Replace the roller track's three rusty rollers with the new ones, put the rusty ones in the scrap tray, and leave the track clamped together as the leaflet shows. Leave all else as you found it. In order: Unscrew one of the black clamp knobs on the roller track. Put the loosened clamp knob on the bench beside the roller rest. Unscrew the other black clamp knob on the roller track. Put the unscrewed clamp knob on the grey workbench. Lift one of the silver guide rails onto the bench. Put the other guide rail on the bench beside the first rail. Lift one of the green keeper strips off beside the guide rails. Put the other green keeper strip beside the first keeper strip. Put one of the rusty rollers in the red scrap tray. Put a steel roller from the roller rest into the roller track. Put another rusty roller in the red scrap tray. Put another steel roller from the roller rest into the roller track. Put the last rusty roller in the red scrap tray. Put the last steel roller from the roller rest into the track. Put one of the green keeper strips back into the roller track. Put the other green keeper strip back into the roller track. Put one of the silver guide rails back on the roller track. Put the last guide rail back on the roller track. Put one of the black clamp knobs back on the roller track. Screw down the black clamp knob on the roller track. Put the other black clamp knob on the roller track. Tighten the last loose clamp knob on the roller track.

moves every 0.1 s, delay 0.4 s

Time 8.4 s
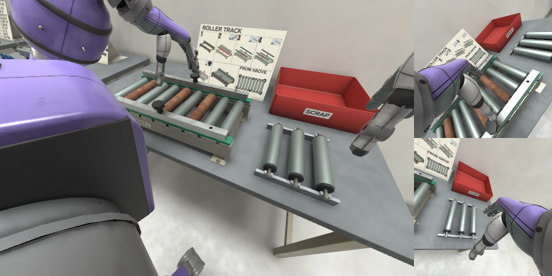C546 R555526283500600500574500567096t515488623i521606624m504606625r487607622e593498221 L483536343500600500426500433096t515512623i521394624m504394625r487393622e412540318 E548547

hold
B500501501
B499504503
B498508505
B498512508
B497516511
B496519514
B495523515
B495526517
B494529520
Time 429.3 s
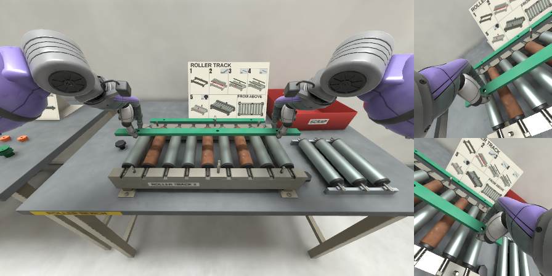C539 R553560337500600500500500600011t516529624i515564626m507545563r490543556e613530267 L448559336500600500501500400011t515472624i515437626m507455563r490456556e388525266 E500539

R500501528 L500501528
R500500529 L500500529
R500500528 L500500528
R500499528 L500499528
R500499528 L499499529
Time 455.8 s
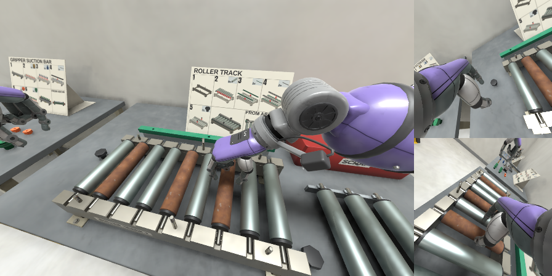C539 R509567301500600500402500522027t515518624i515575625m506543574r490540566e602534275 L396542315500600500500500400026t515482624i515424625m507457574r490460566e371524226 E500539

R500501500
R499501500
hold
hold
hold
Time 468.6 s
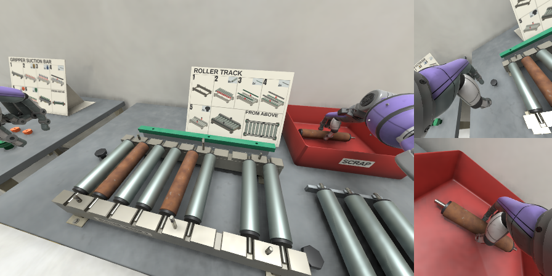C539 R628588374500600500517500598020t516523624i517571625m506545563r490543555e592535284 L396542315500600500500500400026t515482624i515424625m507457574r490460566e371523226 E500539

Rt504526492i502474491
R500500500t501513497i500487497
Rt500499500i501500500
Ri501501500
Rt500499500i501502500
Rt500499500i500502500
Rt500497500i500503500
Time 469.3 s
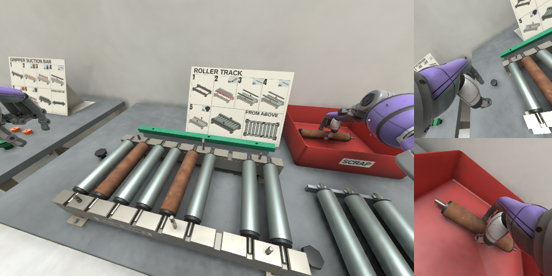C539 R628588374500600500517500598020t516523624i516571625m506545563r490543555e592535284 L396542315500600500500500400026t515482624i515424625m507457574r490460566e371523226 E500539

Rt499491500i499508500m500499504r500498504
Rt499492500m500499507r500499505
Rt499495500i498504500m500498507r500499505
Ri499500500m500500506r500499506
Rm500500505r500499505
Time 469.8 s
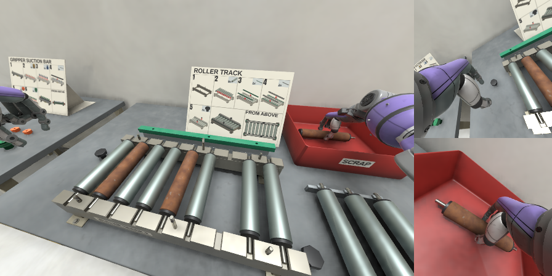C539 R628588374500600500517500598024t516520624i517575625m506545563r490543555e592535284 L396542315500600500500500400026t515482624i515424625m507457574r490460566e371523226 E500539

Rr500499504
Rr500499503
hold
hold
R500496500
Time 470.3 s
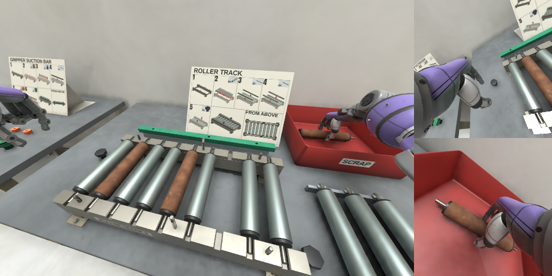C539 R628588374500600500517500598034t515513624i515581625m506543572r490541563e592535284 L396542315500600500500500400026t515482624i515424625m507457574r490460566e371523226 E500539

R500492500
R500486500
R500481500
R500474499
R499468498
R499462494500499500500
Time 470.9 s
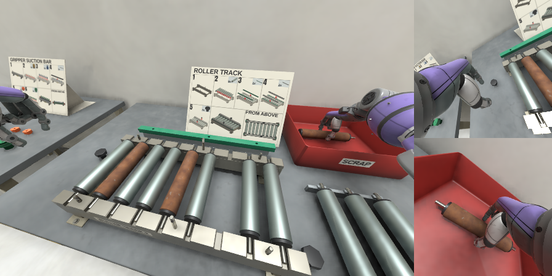C539 R628586374500600500517500598034t515513624i515581625m506543574r490540566e593534284 L396542315500600500500500400026t515482624i515424625m507457574r490460566e371523226 E500539

R498459489500497500500
R497463482500495500500
R495471477500494500500
R495482474500492501500
R495492473499489501500
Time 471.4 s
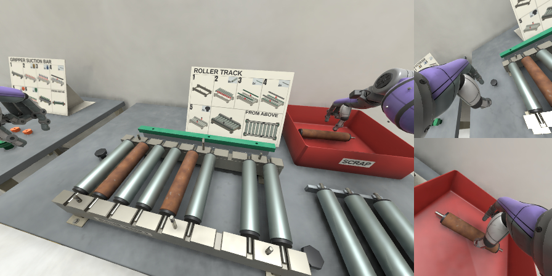C539 R627571373500600500517500599034t515513624i515581625m506543574r490540566e598529280 L396542315500600500500500400026t515482624i515424625m507457574r490460566e371523226 E500539

R496498473499488501500e518501473
R495499472500487501500
R495500472500487501500
R494500472500487501500
R495501473499488500500
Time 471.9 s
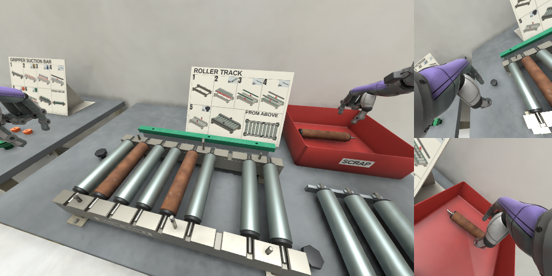C539 R625557361500600500503500600034t515513624i515581625m506543574r490540566e610528267 L396542315500600500500500400026t515482624i515424625m507457574r490460566e371523226 E500539

R495501472499488500500
R495500473500487501500
R495500473500487501500
R495501473499488501500
R495501473499488501500
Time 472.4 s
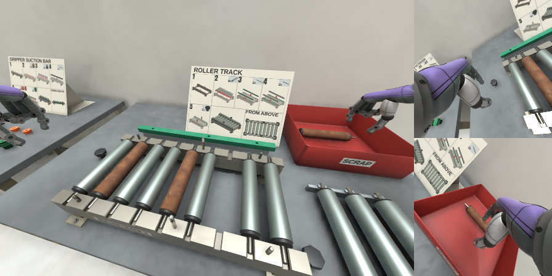C539 R622556345501600500480500598034t515513624i515581625m506543574r490540566e618528252 L396542314500600500500500400026t515482624i515424625m507457574r490460566e371523226 E500539

R495500472500487501500
R495499472500488501500
R495500472499488500500
R496500473499488500500
R496501474500488501500
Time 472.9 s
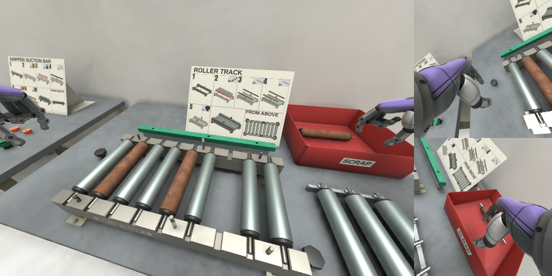C539 R620557330500600500458500591034t515513624i515581625m506543574r490540566e622527239 L396542314500600500500500400026t515482624i515424625m507457574r490460566e371523226 E500539

R496501473500488501500
R495500472499488500500
R495500473499488500500
R495502473500487501500
R496504473500487501500
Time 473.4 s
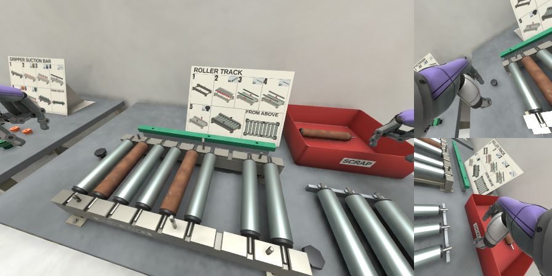C539 R617556315500600501438500578034t515513624i515581625m506543574r490540566e624524227 L396542314500600500500500400026t515482624i515424625m507457574r490460566e371523226 E500539

R497506474499488500500
R497508474499488500500
R497509475499488500500
R497509475500488500500
R497510474500488501500
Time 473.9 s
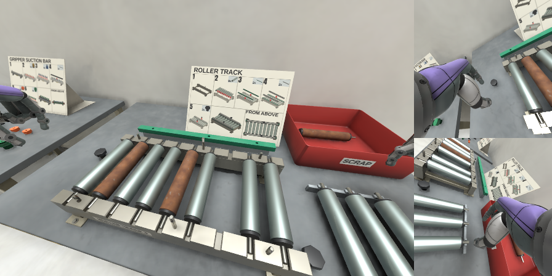C539 R614557300500600501421499562034t515513624i515581625m506543574r490540566e624520216 L396542314500600500500500400026t515482624i515424625m507457574r490460566e371523226 E500539

R497509475499488501500e498500487
R497509475499488500500
R497511476500488500500
R497516480500490500500
R498520486499493500500
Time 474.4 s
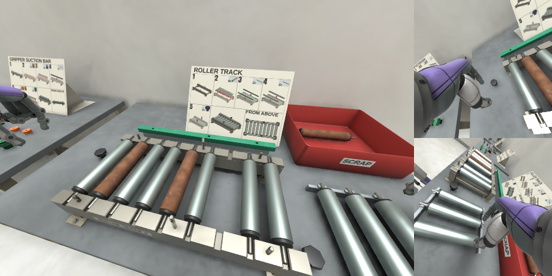C539 R613562285500600500409500542034t515513624i515581625m506543574r490540566e622517207 L396542314500600500500500400026t515482624i515424625m507457574r490460566e371523226 E500539

R499522492499496500500
R500520497
R500514499
R500510500
hold
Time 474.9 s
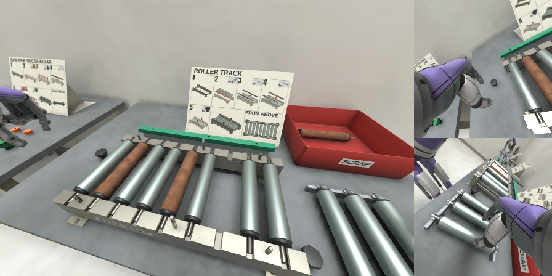C539 R611571274500600500403500523034t515513624i515581625m506543574r490540566e621518201 L396543315500600500500500400026t515482624i515424625m507457574r490460566e371524226 E500539

hold
R500500500
hold
hold
R500501500
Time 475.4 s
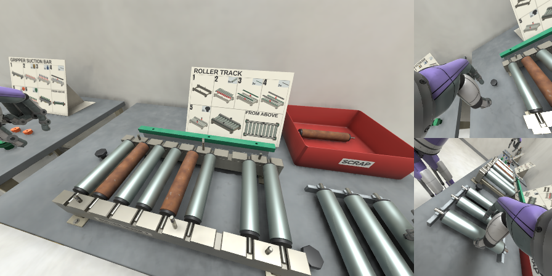C539 R611578273500600500402500522034t515513624i515581625m506543574r490540566e621518202 L396543315500600500500500400026t515482624i515424625m507457574r490460566e371524226 E500539

R500503501t500505500i500495500m500500499r500500499
R500505501t500501500i500499500m500501500r500501500
R500507500t500505500i500496500r500500499
R500509500t500499500i500502500m500500501r500500501
R501510500
R501511500
R500511500
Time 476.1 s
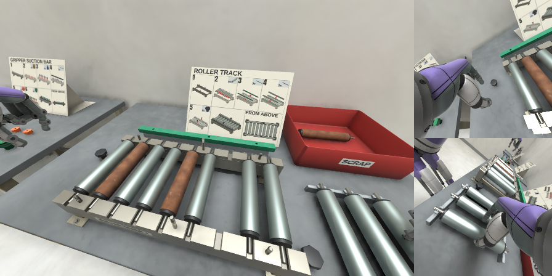C539 R611580273500600500402500522030t515515624i515578626m506544574r490540566e621518202 L396543315500600500500500400026t515482624i515424625m507457574r490460566e371524226 E500539

R499510500t500499500
R500508500r500500499
R500505500
R500503500
hold
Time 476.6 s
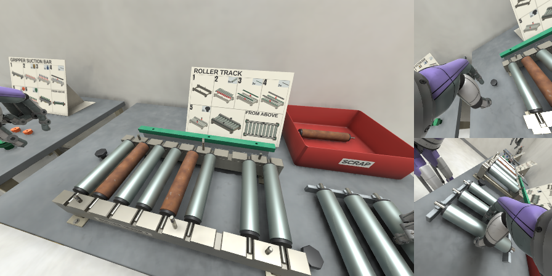C539 R611585273500600500402500522032t515515624i515579626m506543575r490540567e621518203 L396543315500600500500500400026t515482624i515424625m507457574r490460566e371524226 E500539

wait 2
Rt500505500i500495500
hold
Rt500505500i500495500
Rt500504500i500495500
Rt500504500i500495500
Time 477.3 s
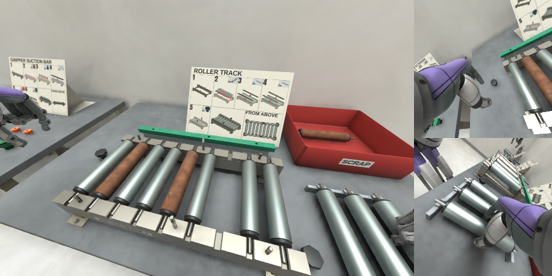C539 R611588273500600500402500522032t515514624i515580626m506543575r490540566e622519204 L396543315500600500500500400026t515482624i515424625m507457574r490460566e371524226 E500539

Rt500504500i500495500
Rt500501500i500498500
Rt501511498i501488497m500500498r500500499
Rt502521495i503478494m500500497r500500497
Rt502528491i503472490m500500497
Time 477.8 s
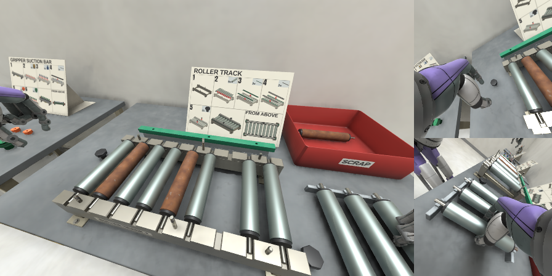C539 R611588273500600500402500522023t515520624i515573626m506543575r490540566e622519204 L396543315500600500500500400026t515482624i515424625m507457574r490460566e371524226 E500539

Rm500500497r500500497
Rt502529491i504472490m500500497r500500497
Rm500500497
Rm500500497r500500497
Rt503528491m500500497r500501497
hold
Rm500500497r500501498
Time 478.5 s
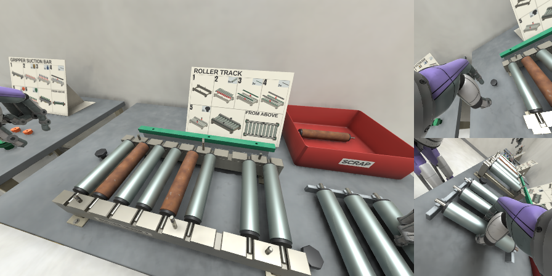C539 R611588273500600500402500522019t514523624i514570625m506543570r490540562e622519204 L396543315500600500500500400026t515482624i515424625m507457574r490460566e371524226 E500539

R500499499
R500497499m500501497r500501498
R500494500
R500491500
R499488500
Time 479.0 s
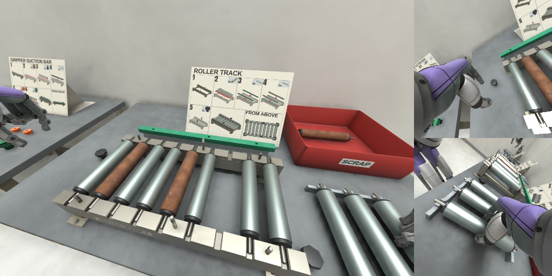C539 R611588273500600500402500522019t515523624i516570625m506543566r490541558e622519204 L396543315500600500500500400026t515482624i515424625m507457574r490460566e371524226 E500539

R499483500
R500483500
R500486500
R500490500
R500493500
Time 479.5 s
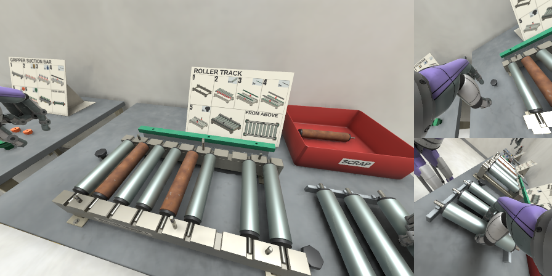C539 R611584273500600500402500522020t515523624i516570625m506544563r490542556e621518203 L396543315500600500500500400026t515482624i515424625m507457574r490460566e371524226 E500539

R500496500
hold
hold
hold
R500496501
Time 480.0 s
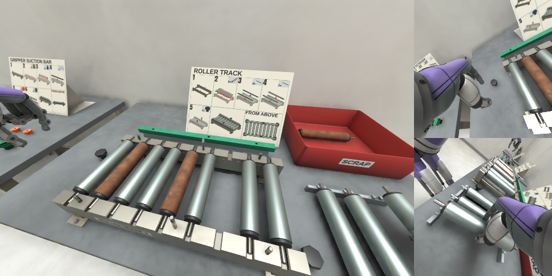C539 R611578273500600500402500522020t515523624i516570625m506544563r490542556e621517202 L396543315500600500500500400026t515482624i515424625m507457574r490460566e371524226 E500539

R500492501
R500487500e499503498
R500482499
R498476500
R495472501
